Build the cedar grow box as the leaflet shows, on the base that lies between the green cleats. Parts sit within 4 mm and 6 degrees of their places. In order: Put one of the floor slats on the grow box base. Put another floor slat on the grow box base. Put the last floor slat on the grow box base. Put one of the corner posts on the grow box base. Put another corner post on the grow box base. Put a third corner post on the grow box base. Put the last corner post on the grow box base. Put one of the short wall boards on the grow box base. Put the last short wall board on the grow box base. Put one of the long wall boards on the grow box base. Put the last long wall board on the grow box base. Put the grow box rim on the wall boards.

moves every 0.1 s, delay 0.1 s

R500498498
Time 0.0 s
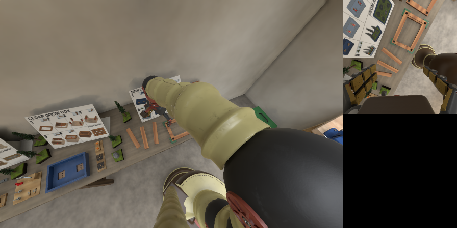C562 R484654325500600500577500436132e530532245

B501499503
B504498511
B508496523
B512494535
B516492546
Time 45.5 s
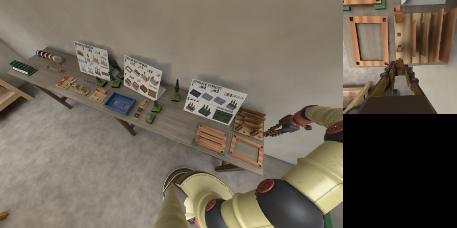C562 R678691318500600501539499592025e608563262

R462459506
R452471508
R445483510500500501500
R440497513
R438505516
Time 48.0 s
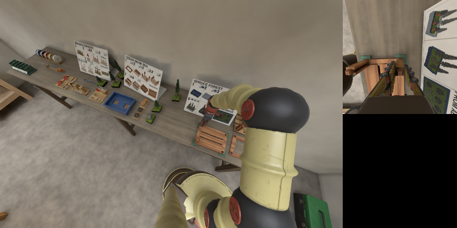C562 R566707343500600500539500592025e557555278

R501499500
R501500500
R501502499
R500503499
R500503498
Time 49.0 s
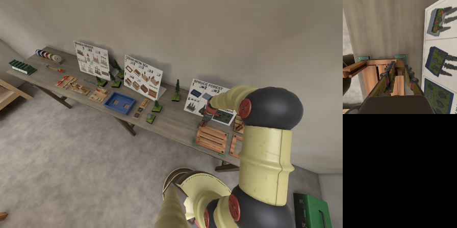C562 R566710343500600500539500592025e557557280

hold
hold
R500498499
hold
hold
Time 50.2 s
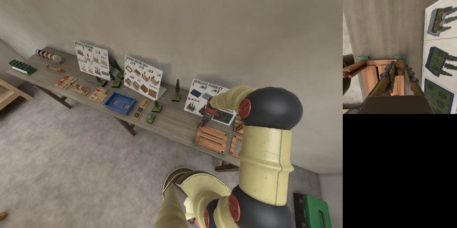C562 R566710343500600500539500592025e557557280

hold
hold
hold
hold
R500497498
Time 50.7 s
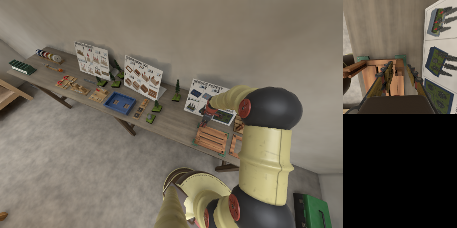C562 R566710344500600500539500592042e557557280

R500493498
R501486498
R506473499
R515465498500500500505
R532468496
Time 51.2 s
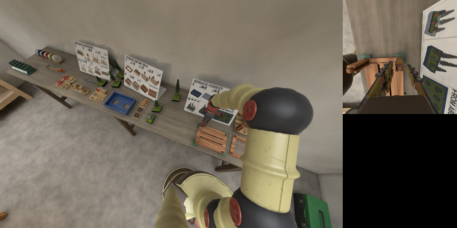C562 R569701343500600501539500592042e558552275

R549477493
R562484492
R567488492500500499505
R569492490500500499505
R569495490500500499505
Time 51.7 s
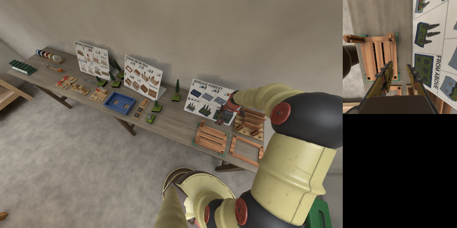C562 R598693340499600501539500592043e571550270

R569496490500500499504
R568497490500500499497
R563502491
R556508493
R542514495
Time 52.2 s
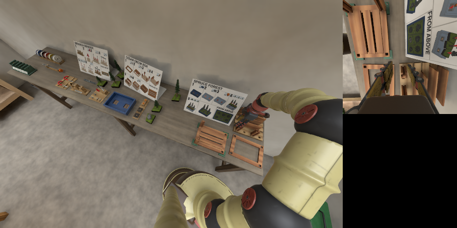C562 R631694336499600501539500592044e587556270

R529519496
R514525497
R505528498
R501527499
R501522499
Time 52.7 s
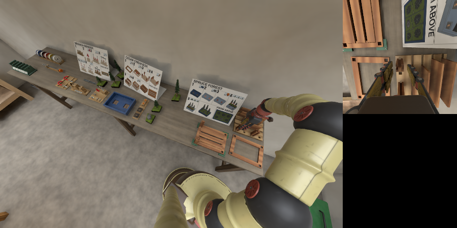C562 R639708335500600500539500592044e594564274

R501514499
R500506498
R500501499
hold
hold
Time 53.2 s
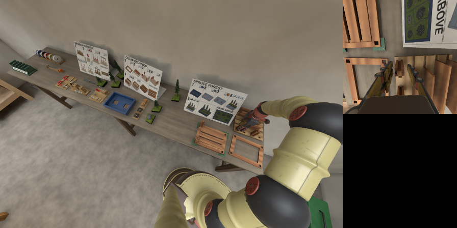C562 R639712335500600500539500592044e595567276

hold
hold
R500498498
R501498497
hold
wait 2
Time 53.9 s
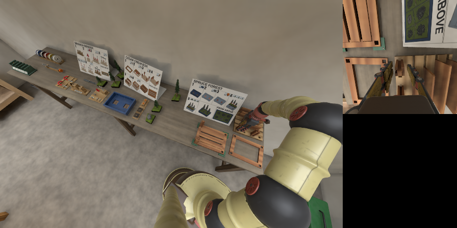C562 R640712335500600500539500592044e595566276

R500498499500500500460
R500498499500500500460
R500498499500500500460
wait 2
R500498499500500500460
R500498498500500500463
hold
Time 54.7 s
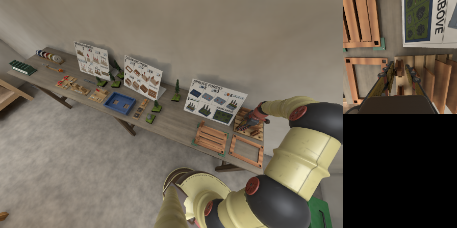C562 R640711335500600500539500592026e595567276

R500499498
hold
R500496499
R499486498500501500500
R496475494500505500500
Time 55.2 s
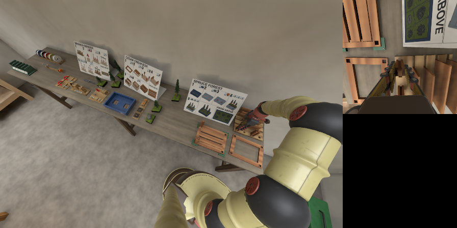C562 R639711335500600500539500592025e594565275

R487469482500516500500
R476471469500528500500
R468474460500536500500
R464479457500540501500
R462485456499542501500
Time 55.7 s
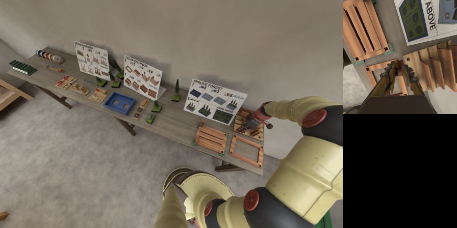C562 R629697322501600501574498567025e583550261

R462492456499542501500
R461501456499542501500
R461509455500542501500
R461515456500542501500
R464518459500539501500
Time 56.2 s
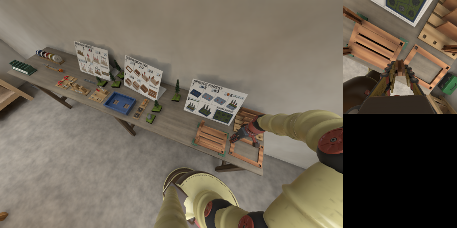C562 R609697301501600501600499498025e572543249

R473519469499530501500
R483518481499519501500
R493511492500509501500
R498504496
hold
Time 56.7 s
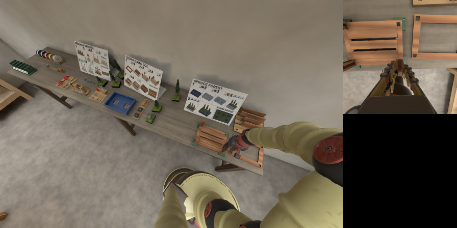C562 R599706290501600500592499460025e571544249

hold
hold
hold
R501500499
R500501499
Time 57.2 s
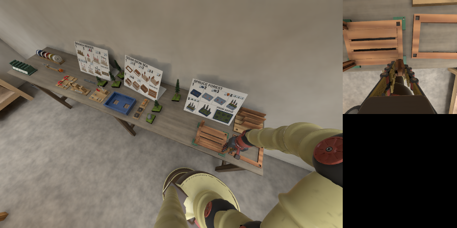C562 R599706290501600500592500460025e572544249

R500503499499500499500
R500504499
R501504499
R501504499
R500504498
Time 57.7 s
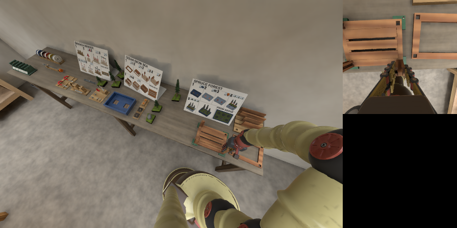C562 R599708290501600499592498460025e573546251

R500504498
R500504498
R501504499
R501504499
hold
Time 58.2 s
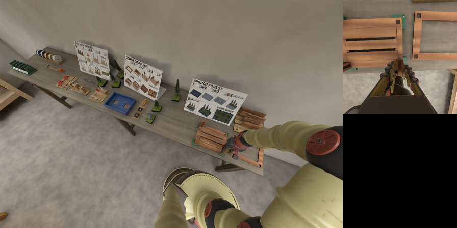C562 R599711290501600499592499460025e574547253

R500499499
hold
hold
hold
hold
